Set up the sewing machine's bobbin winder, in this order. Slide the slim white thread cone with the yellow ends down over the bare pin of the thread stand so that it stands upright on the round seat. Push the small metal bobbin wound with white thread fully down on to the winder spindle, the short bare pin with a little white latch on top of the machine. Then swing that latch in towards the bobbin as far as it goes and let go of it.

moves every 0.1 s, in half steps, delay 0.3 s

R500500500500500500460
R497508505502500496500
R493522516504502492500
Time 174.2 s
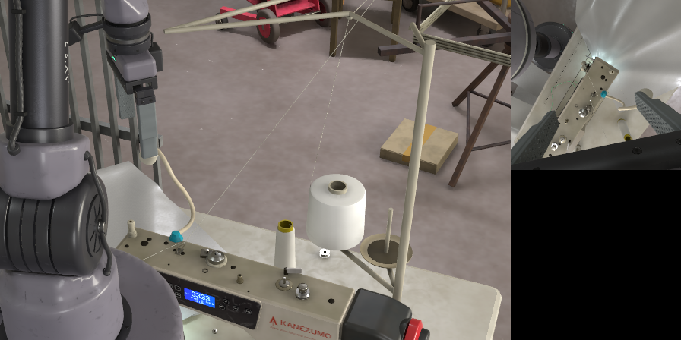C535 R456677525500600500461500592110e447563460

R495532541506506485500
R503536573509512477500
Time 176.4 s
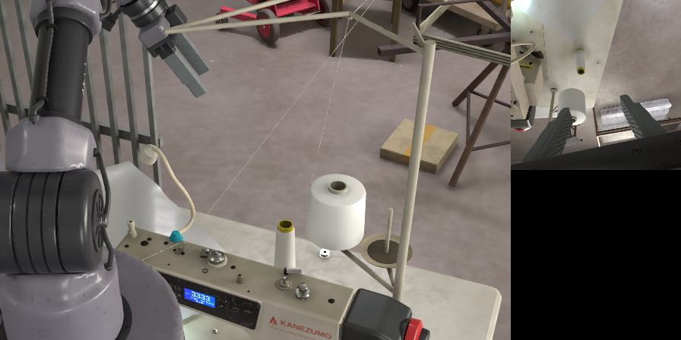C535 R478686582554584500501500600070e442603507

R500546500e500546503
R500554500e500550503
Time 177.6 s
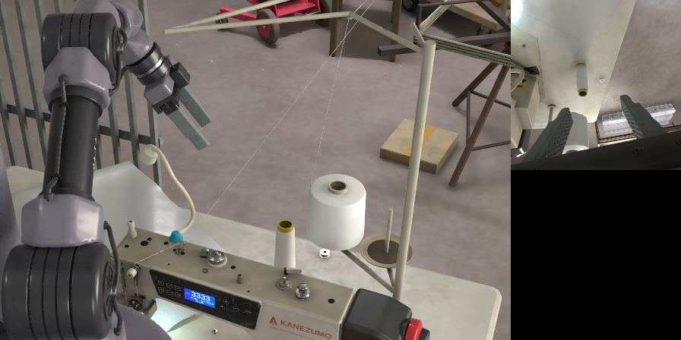C535 R478715582554584499501500600070e442630508

R500544500e500546500
R500544500e501546502
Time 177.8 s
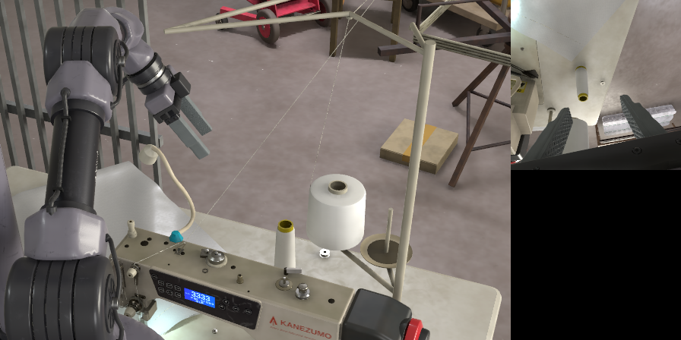C535 R478720582554584500501500600070e442635508

R500546500e501546502
R500546500e501546502
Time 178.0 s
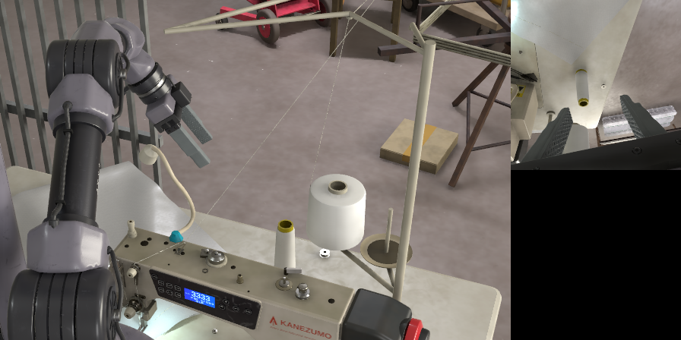C535 R478725582554584500501500600070e442640508

R500544500e500546500
R500540500e500544500
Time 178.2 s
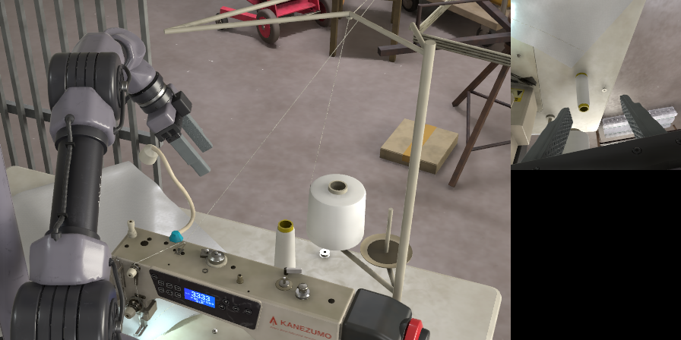C535 R478730582554584500501500600070e442645508

R500536500e500542500
R500528500e500534500
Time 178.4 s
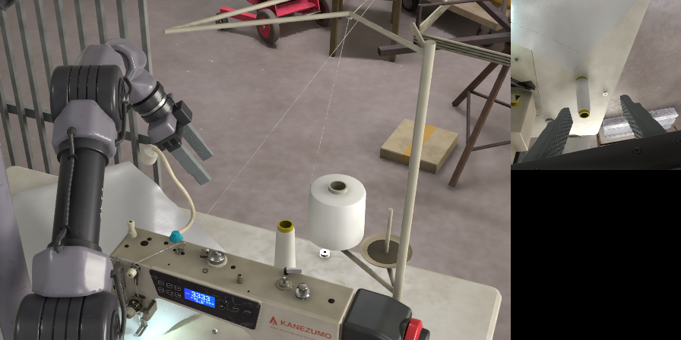C535 R478735582554584500501500600070e442650508

R500516500e500522500
Re500508500
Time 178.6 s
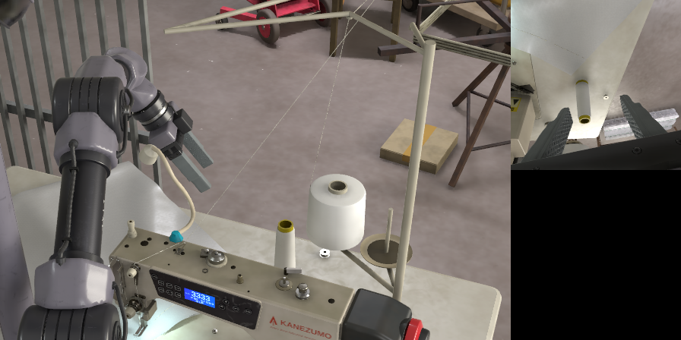C535 R478740582554584500501500600070e442655508

hold
R500504500
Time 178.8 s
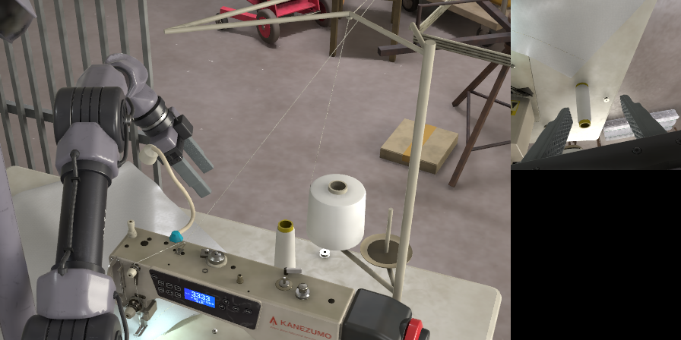C535 R478742582554584500501500600070e442659507

hold
hold
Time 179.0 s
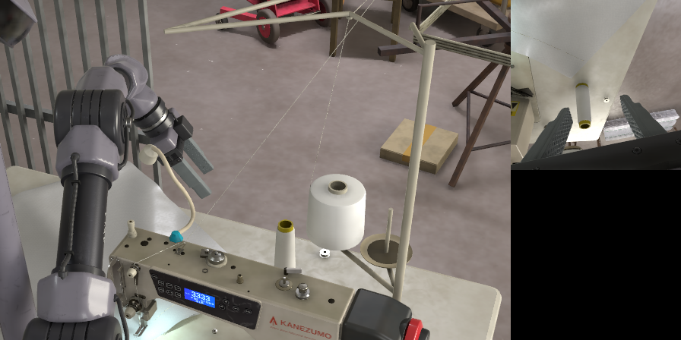C535 R478742582554584500501500600070e443660507

R513504494498502501500
R531508490498506501500
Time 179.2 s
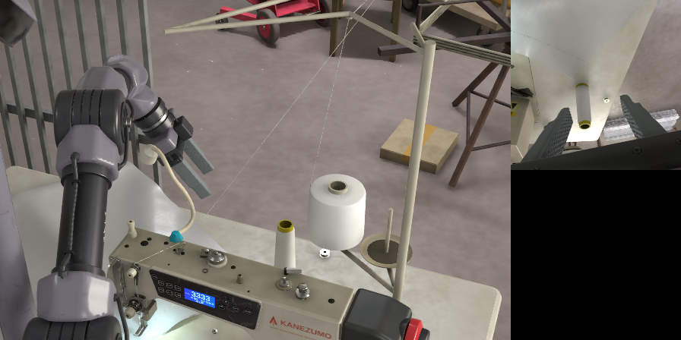C535 R478743582554584500501500600070e442660507

R556516482500510500500
R573522475500512500500
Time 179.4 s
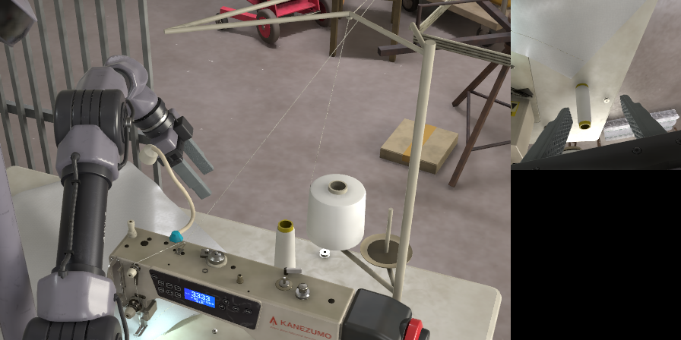C535 R479743582554584499501500600070e443660507

R585524471500514500500
R588526471500516497500
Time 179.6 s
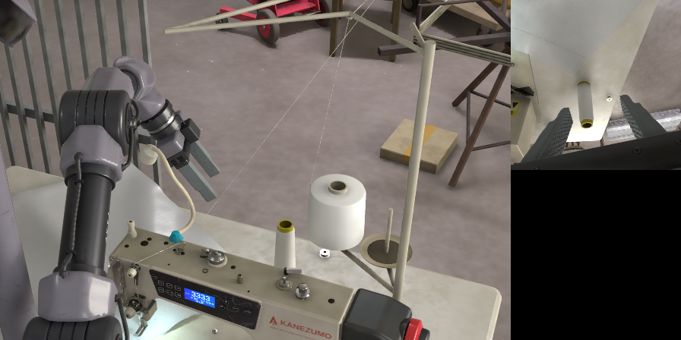C535 R483744581554584497504500600070e444660507

R579528473501516494500
R566526476501514494500
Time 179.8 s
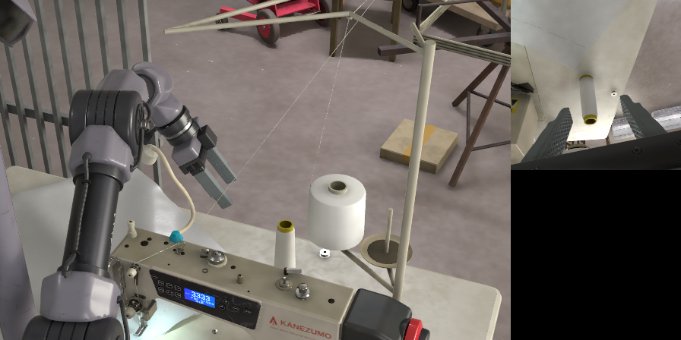C535 R491747578553584495509500600070e448660507

R547520484499510496500
R526512491499506496500
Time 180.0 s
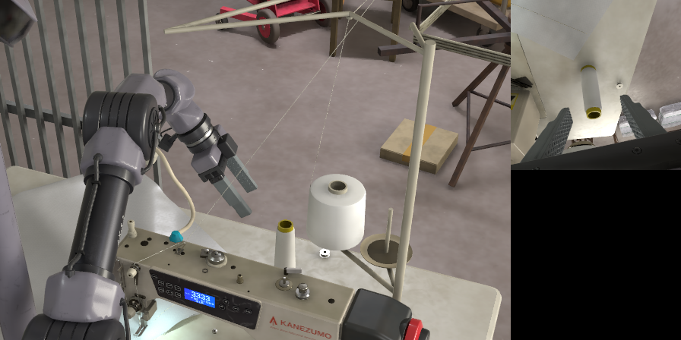C535 R501749574554584491515500599070e453661507

R510506497
hold
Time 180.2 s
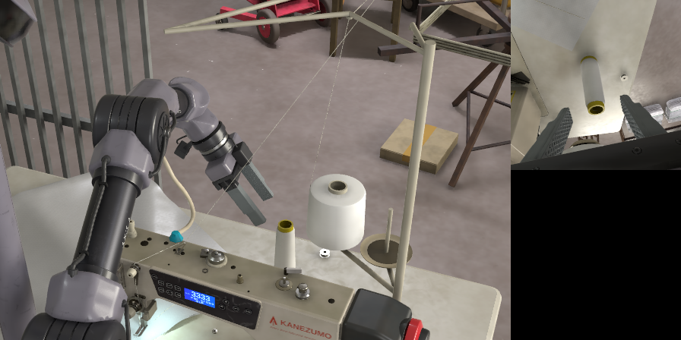C535 R508752572555583489520500598070e457663508

hold
R500500500
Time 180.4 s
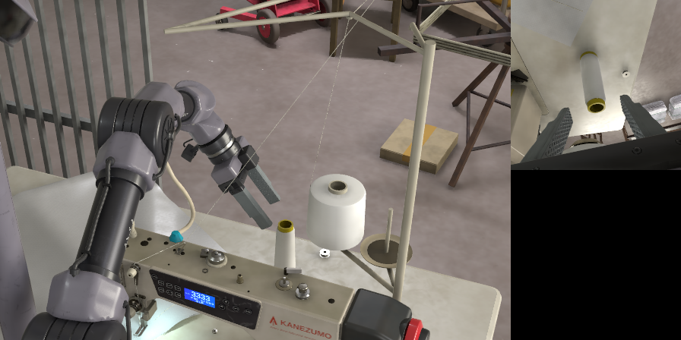C535 R510753571555582487522500598070e458665508

R503502500
R510516499
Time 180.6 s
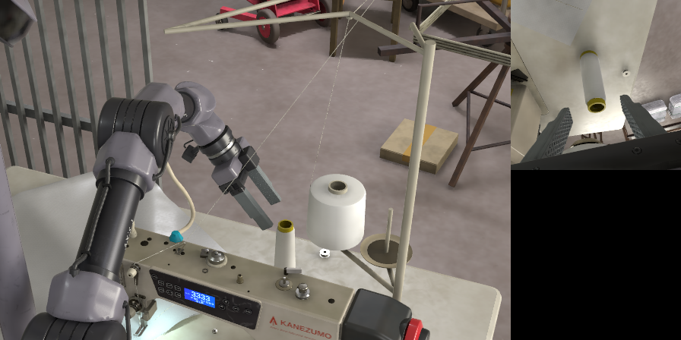C535 R510753571556582487522500598070e458665508

R516534497
R526548494
R535554492
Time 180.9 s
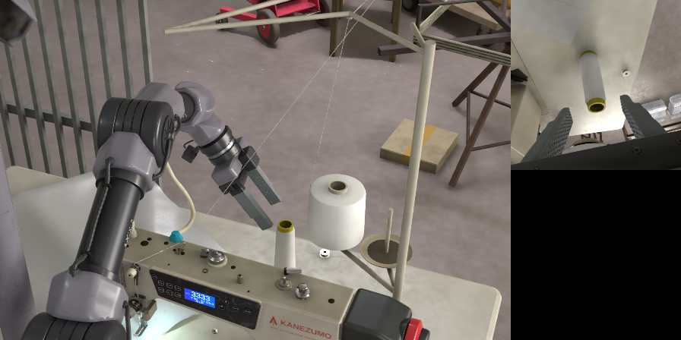C535 R510753571556582487522500598070e458665508

R530544493
R522532495
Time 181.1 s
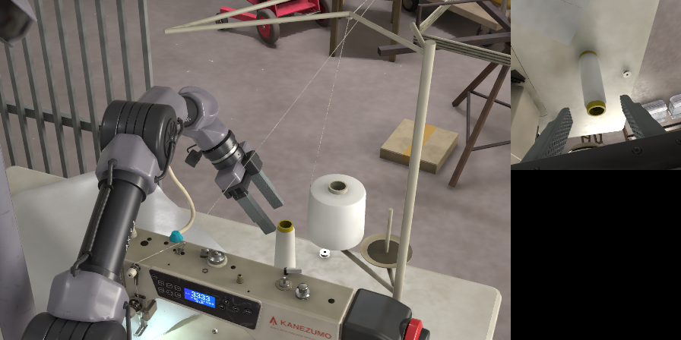C535 R512757571556582487522500598070e459667509

R513518497
R509510498
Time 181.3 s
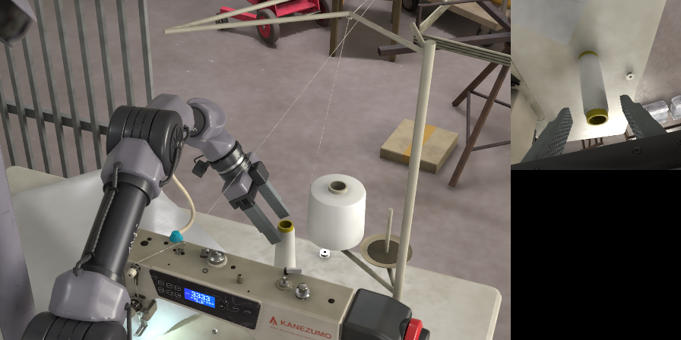C535 R516763570556582487522500598070e462670510

hold
hold
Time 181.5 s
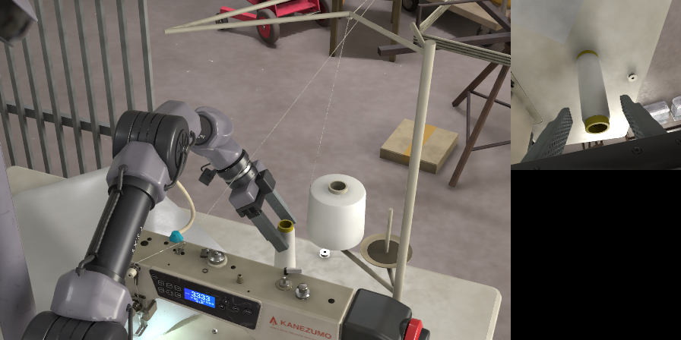C535 R518766569556582487522500598070e463672510

hold
R500500500500500500460
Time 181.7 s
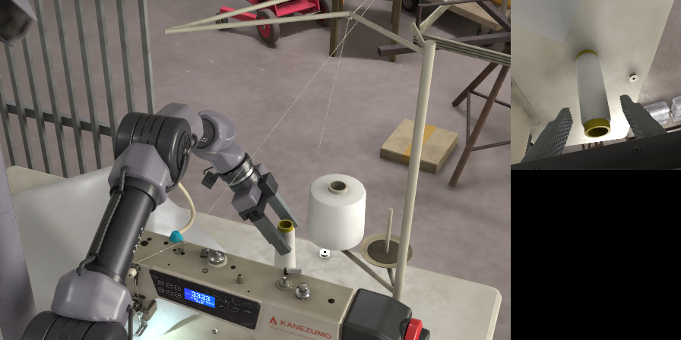C535 R519768569556582487522500598070e464673511

R500500500500500500460
R500500500500500500460
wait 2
R500500500500500500479
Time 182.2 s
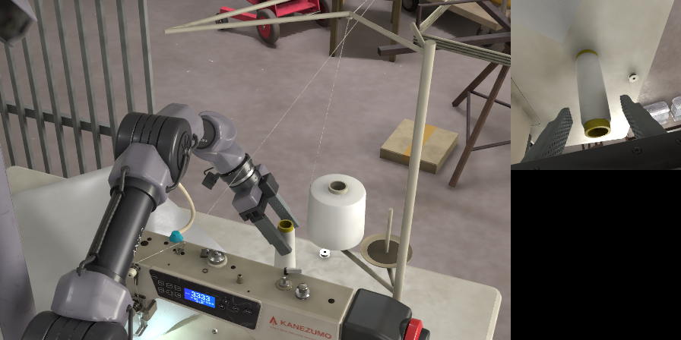C535 R519768569556582487522500598070e464673511

hold
hold
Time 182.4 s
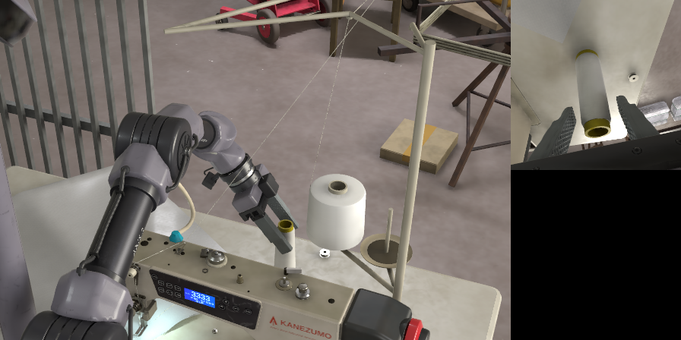C535 R519768569556582487522500598049e464673510

hold
hold
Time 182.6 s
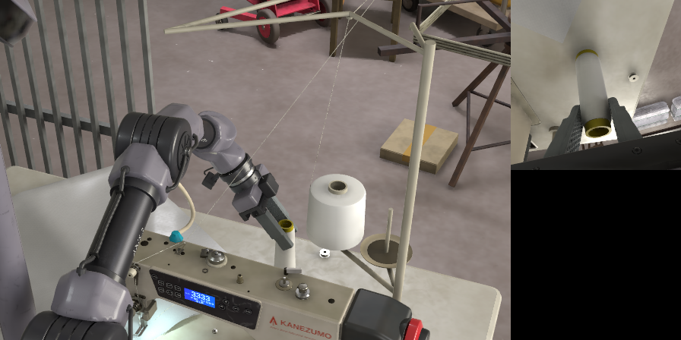C535 R519768569556582487522500598037e464673511

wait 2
R499490498
R498476494
R494456484500496500500
R493440472500494503500
R494432461499492506500
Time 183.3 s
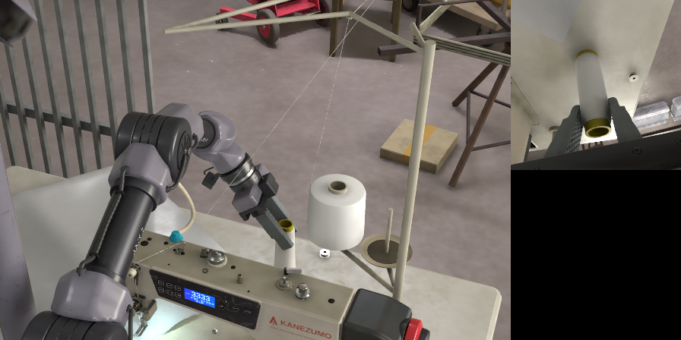C535 R519767569556582487522500598037e464672510

R497432456499490506500
R498444460499490506500
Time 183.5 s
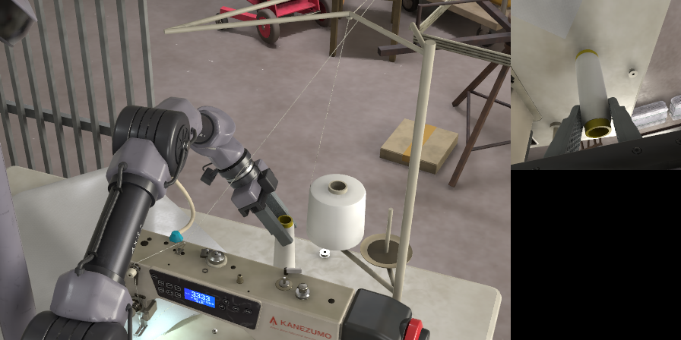C535 R519763567556582489520500598037e463667508

R498460470498492504500
R500480484
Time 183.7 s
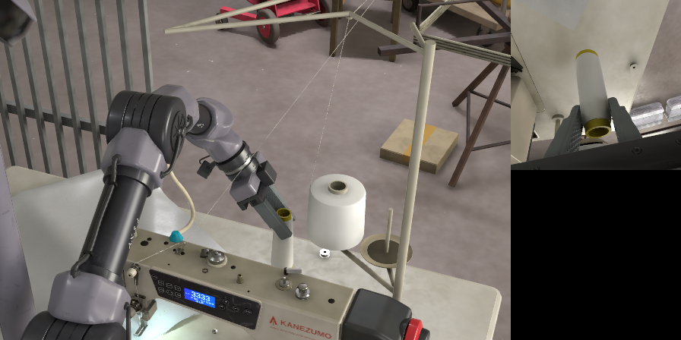C535 R518755563555583491517499599037e463658504

R501494494
hold
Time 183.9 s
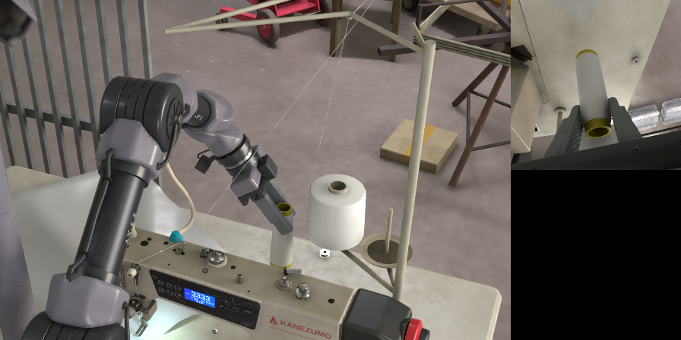C535 R517749559554584494512499599037e462650498

hold
R503476482500494503500
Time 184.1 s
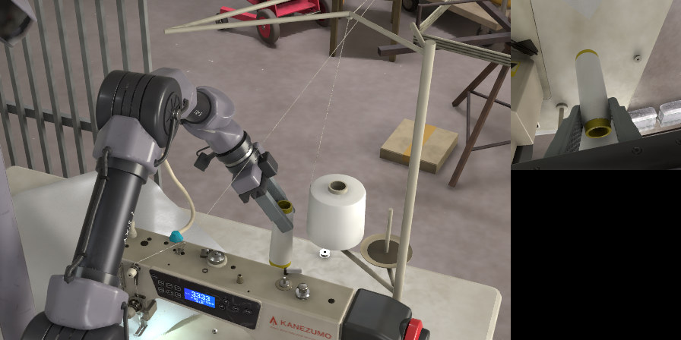C535 R517747557553584495511500599037e462647496

R505450462501486504500
R509430445499480506500
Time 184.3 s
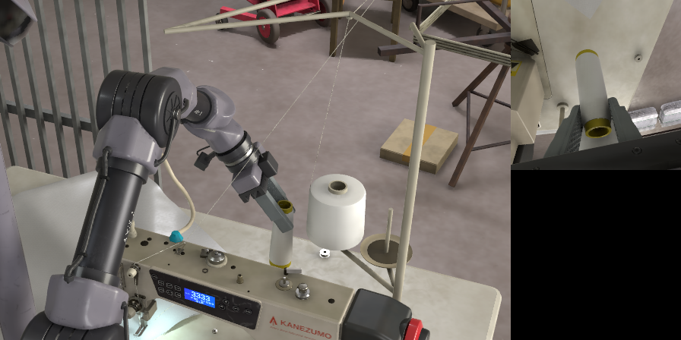C535 R517746557553584494511500599037e462647496

R514422439498474507500
R525418440498470507500
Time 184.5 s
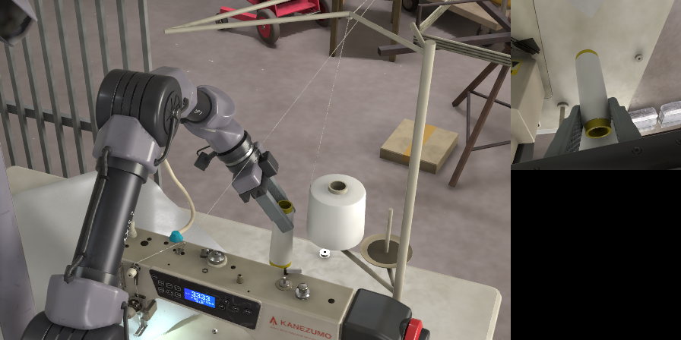C535 R518745556553585495509500600037e462645494

R534416441498468504500
R543418446497468500500
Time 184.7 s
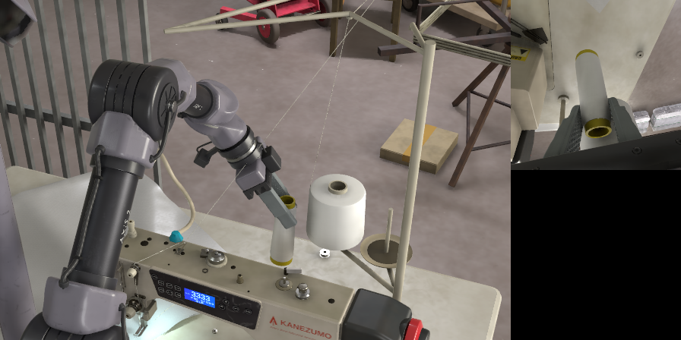C535 R519737550552586500501499600037e462637486

R554420452499470496500
R569420461502476490500
